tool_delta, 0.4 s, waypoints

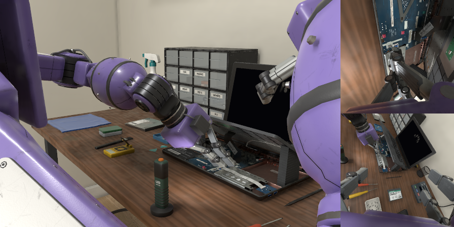R 204 68 489, 9 52 85, 93 -34 11, 128. L 122 305 759, 66 73 18, 51 -61 61, 0. Camera 1104, 0 23 97, 100 1 0

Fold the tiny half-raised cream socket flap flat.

L504497504500500500501
